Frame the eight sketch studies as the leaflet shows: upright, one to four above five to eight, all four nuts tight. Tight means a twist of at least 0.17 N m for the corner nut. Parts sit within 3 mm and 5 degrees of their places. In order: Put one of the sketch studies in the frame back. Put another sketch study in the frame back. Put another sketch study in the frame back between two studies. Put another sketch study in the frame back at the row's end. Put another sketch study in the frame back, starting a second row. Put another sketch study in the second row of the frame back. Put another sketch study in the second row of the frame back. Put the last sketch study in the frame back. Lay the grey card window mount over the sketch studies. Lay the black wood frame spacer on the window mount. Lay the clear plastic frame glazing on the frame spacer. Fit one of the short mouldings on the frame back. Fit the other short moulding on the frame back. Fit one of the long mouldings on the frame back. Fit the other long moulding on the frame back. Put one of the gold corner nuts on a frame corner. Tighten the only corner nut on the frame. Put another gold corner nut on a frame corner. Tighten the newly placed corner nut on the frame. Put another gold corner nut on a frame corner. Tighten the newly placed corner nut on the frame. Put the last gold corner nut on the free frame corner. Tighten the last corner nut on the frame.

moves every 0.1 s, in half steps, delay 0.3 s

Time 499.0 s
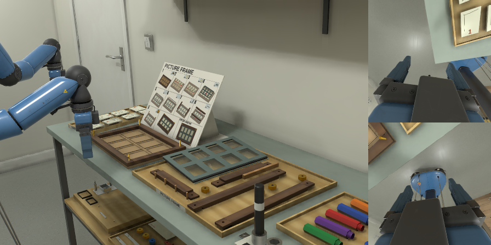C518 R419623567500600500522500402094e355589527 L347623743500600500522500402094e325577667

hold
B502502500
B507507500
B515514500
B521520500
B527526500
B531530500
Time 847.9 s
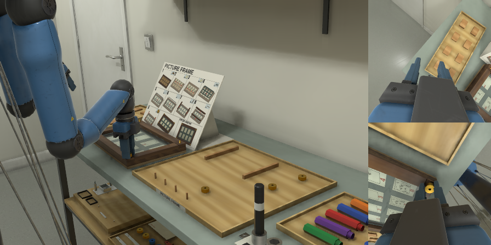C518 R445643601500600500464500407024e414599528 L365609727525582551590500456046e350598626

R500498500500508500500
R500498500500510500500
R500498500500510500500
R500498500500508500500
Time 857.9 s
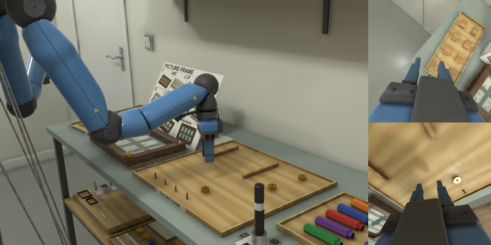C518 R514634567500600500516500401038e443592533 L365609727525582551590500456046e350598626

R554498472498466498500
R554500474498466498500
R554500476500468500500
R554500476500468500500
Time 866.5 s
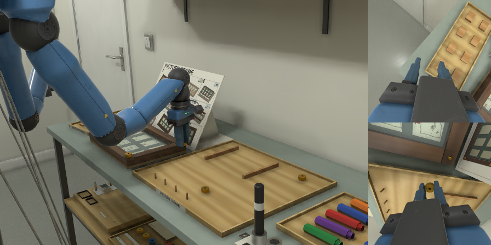C518 R490637611501600500556500583024e440601553 L365623727524582551590500456046e350611626

hold
hold
R473496520500486500500
R447496540500470500500
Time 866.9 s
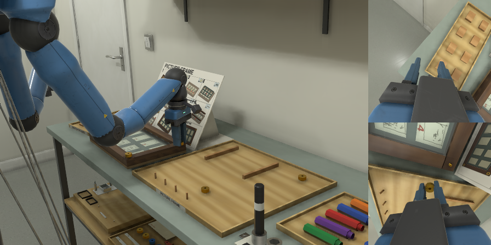C518 R489637611501600501553499584024e439601553 L365622727525582551590500456046e350611626

R435498545498466500500
R433500543500466500500
R433500543500466500500
R433502541500468500500
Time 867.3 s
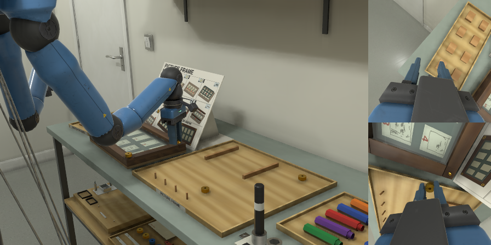C518 R484637616501600501544499590024e437601554 L366623727524582551590500456046e350611626

R435502541500468502500
R435502541500466502500
R435500541500466500500
R435500543502466500500
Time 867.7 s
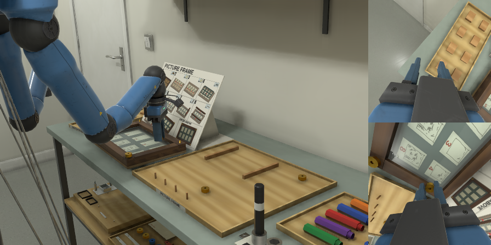C518 R469637626501600500519500598024e432601558 L365623727524582551590500456046e350611626

R435498543502468500500
R435498543500468500500
R435496541500466500500
R435494541500466502500
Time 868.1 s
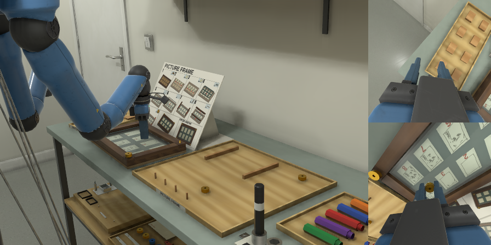C518 R454638635500600500493500600024e427599563 L365623727524582551590500456046e350611626

R435496541500468502500
R435498543500468500500
R437500541500466500500
R437498541502466500500
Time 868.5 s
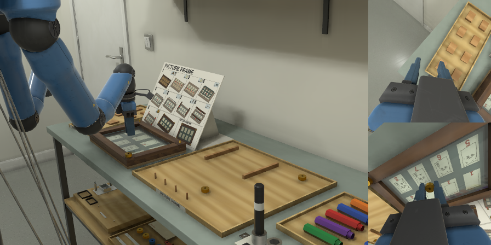C518 R440637645500600500468500595024e422596569 L365623727524582551590500456046e350611626

R439496543502468500500
R439496543500468500500
R437498541500466502500
R435498539502468502500
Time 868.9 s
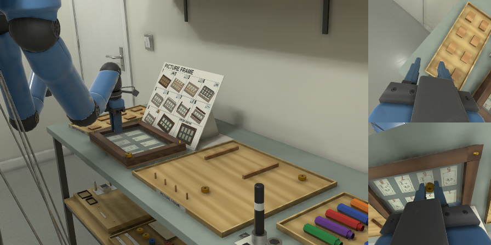C518 R425637654500600500444500583024e416592576 L365623727524582551590500456046e350611626

R452498530502478500500
R479498514500490500500
hold
hold
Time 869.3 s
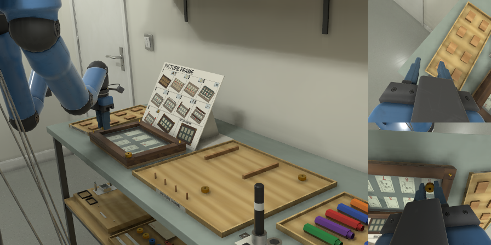C518 R411637664500600500425500566024e410584584 L365623727524582551590500456046e350611626

hold
hold
hold
R504500498 B500500502
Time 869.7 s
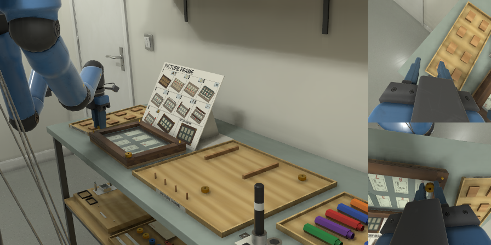C518 R409637666500600500422500563024e409582586 L365623727525582551590500456046e350611626

R512500495500502500500 B500500506
R518498493500504500500 B500500509
R521498490500506500500 B500500512
R525500488500508500500 B500500516
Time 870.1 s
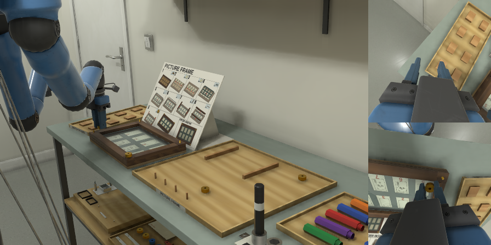C518 R409637666500600500422500563024e409583586 L365623727524582551590500457046e350611626

R527500488500508500500 B500500518
R531500488500508498500 B500500520
R533498486500508498500 B500500521
R533500486500508500500 B500500521
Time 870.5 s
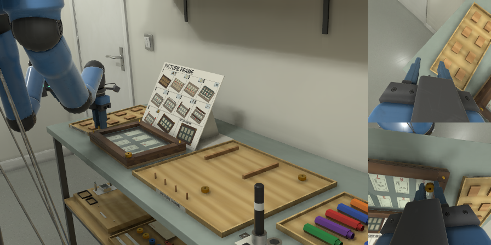C518 R409637665499600500423499563024e410585586 L358623727522582552592500460046e347611626

R533500486500508500500 B500500520
R531498488500508500500 B500500519
R527500488500508500500 B500500517
R521500490500506500500 B500500514
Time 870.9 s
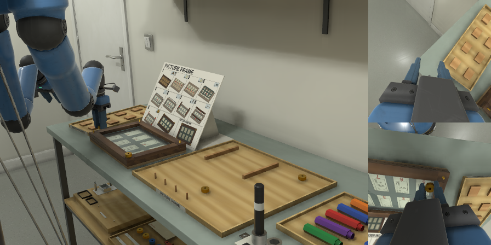C518 R409637665500600500423500563024e411588586 L347623726519582553594500466046e342611625

R518498493 B500500511
R512498495500502500500 B500500507
R506500498 B500500503
R502500498
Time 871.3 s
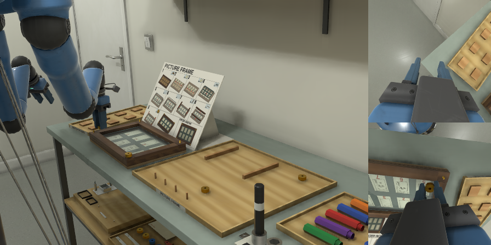C518 R409637665500600501423500564024e412590586 L338623725516582554596500471046e338611623

hold
hold
R492498503500498500500
R484498507500496500500
R479500512500494500500
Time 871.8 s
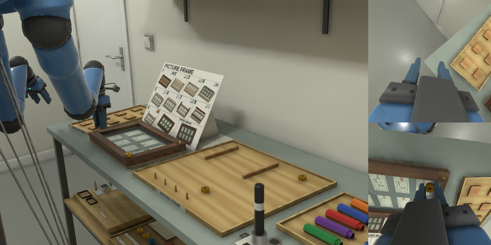C518 R409637665500600500423500563024e412590586 L336623725516582555596500472046e338611623

R475502512500492500500
R473500514500490500500
R475502514500492500500
R481506509502494500500
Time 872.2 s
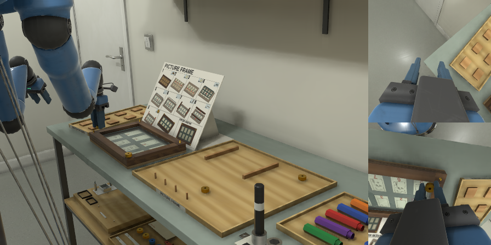C518 R407637667500600500421500561024e411589588 L336623725516582555596500472046e338611623

R486506505502496500500
R492504501
hold
hold
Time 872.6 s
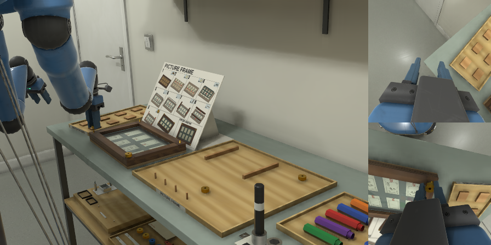C518 R401638670500600501417500556024e409587590 L336623725516582555596500472046e338611623

hold
R500502500
hold
R498504500
R496504502
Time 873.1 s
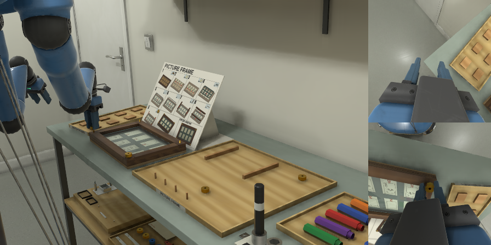C518 R400638670500600501417500556024e408586590 L336623725516582555596500472046e338611623

R496504502
hold
R500500500
hold
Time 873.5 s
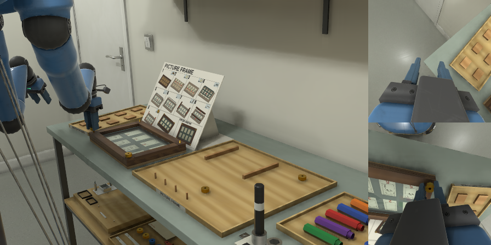C518 R400639670500600501417500556024e408586590 L336623725516582555596500472046e338611623

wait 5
R500500498
R502500498
R502502498
hold
R502502498
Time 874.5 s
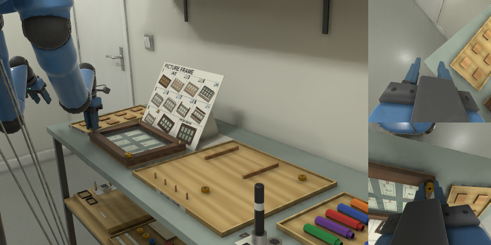C518 R400640670500600501417500556024e408586591 L336623725516582555596500472046e338611623

hold
hold
R498502498
hold
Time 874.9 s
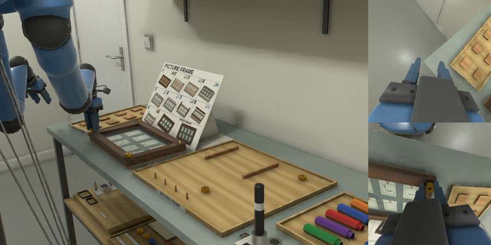C518 R400640670500600501417500556024e408586590 L336623725516582555596500472046e338611623

R500502500
R500502500
R500502500
R500498500
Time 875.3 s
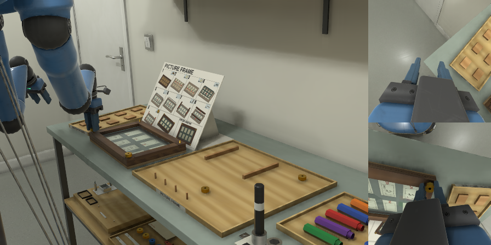C518 R400641670500600501417500556024e408587590 L336623725516582555596500472046e338611623

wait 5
R500498500500502500500
R500500500500516500500
R500502500500536500500
R500504500500558500500
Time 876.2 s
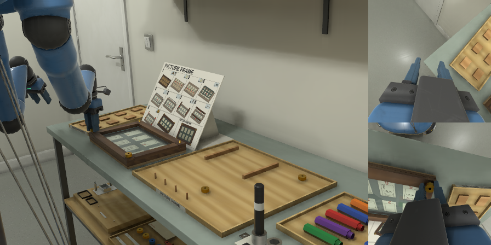C518 R400641670500600500417500556024e408586590 L336623725516582555596500472046e338611623

R500506500500574500500
R500504500500582500500
R500504500500582500500
R502504500500582500500
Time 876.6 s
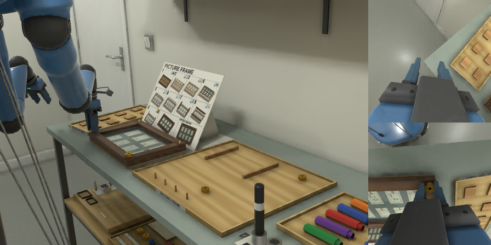C518 R400641670500600500440500580024e408586591 L336622725516582555596500472046e338611623

R502504500502582500500
R502504500502584500500
R502502500500584500500
R500502498500582500500
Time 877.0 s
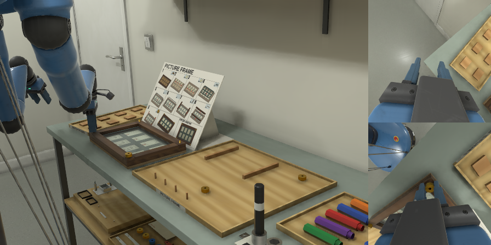C518 R400641670500600500499500600024e408586591 L336623725516582555596500472046e338611623

R500504498500582500500
R500504498500582500500
R500502498500582500500
R500502498500582500500
